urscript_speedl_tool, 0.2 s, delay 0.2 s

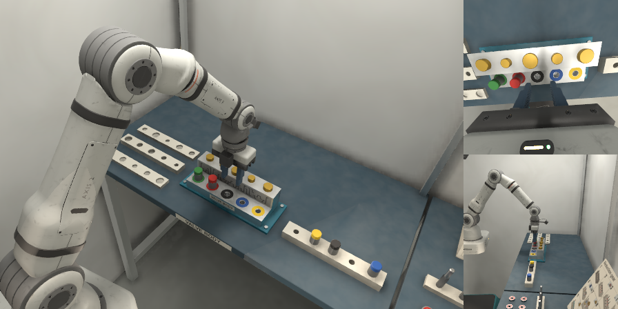R 37 735 716, 0 100 0, 83 0 -56, 38. Base. Camera 850, 3 67 74, 100 -5 0

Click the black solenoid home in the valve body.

speedl(in_tool([0.006, 0.221, -0.004, 0.00, 0.00, 0.00]), a=5)
rq_move(167)
set_base([0.000, 0.000, 0.00])
